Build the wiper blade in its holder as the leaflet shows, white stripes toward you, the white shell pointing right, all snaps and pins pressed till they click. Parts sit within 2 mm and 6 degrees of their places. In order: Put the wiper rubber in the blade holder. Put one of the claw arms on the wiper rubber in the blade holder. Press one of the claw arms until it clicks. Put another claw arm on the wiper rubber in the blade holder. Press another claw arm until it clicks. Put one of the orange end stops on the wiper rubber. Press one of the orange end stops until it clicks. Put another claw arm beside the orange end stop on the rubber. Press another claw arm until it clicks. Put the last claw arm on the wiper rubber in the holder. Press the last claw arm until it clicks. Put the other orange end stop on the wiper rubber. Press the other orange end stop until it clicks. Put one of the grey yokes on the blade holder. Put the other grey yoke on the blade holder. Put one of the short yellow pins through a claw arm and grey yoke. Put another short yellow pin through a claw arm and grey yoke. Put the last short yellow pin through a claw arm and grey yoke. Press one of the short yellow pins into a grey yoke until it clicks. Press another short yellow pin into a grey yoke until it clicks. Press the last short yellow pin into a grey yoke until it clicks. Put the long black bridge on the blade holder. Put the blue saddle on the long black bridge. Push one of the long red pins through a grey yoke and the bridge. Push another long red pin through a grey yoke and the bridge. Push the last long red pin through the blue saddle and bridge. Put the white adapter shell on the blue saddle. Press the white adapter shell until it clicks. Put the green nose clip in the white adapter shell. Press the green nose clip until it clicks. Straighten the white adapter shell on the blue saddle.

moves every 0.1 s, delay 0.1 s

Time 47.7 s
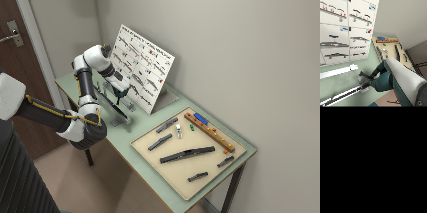C544 R453694476480598509598520493000t515537624i517554626m507545563r490543556l478541551e437667396

R452490546497475488500
R449492548495473487500
R449497547492472487500
R451504543489471487500
R458513535489473489500
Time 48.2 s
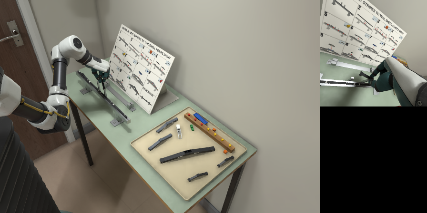C544 R431691498497600497594504535000t515537624i517554626m507545563r490543556l478541551e401672417

R470523524491478492500
R482525514494485495500
R491521505497491497500t503512496r500501500
R497511501
R499505499
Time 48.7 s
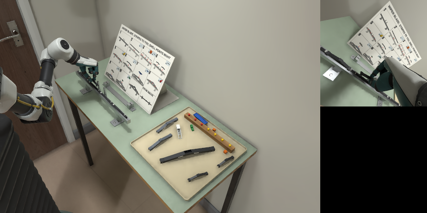C544 R418700509513598484577500563000t515537624i517554626m507545563r490543556l478541551e388669423

hold
hold
hold
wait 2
R500498498
hold
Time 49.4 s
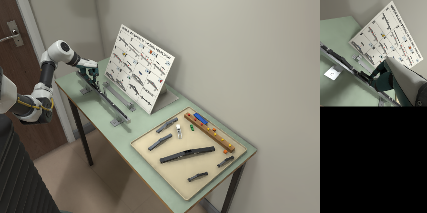C544 R418702509513598485577499564000t516537624i517554626m507545563r490543556l478541551e387669422

R500498498
hold
hold
hold
Rl501499501
hold
hold
Rl501499501
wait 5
R499501498501500498500
R498503498502501496500
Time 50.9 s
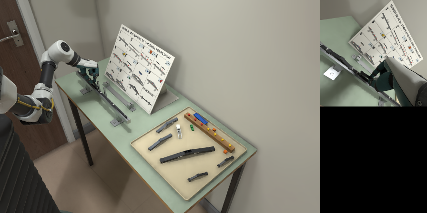C544 R418702509514598485577499564000t516537624i517554626m507545563r490543556l479540552e388669422

R497505497502501494500
R498504498502501494500
R499504498
R500503499
R501503500
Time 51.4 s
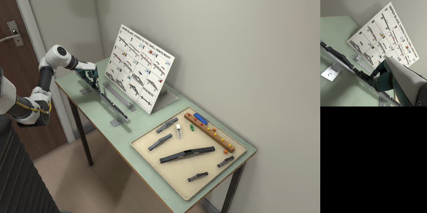C544 R418704509521597487577492563000t516537624i517554626m507545563r490543556l479540552e386671420

R501503500
R500502500
R499502499
hold
R499500498
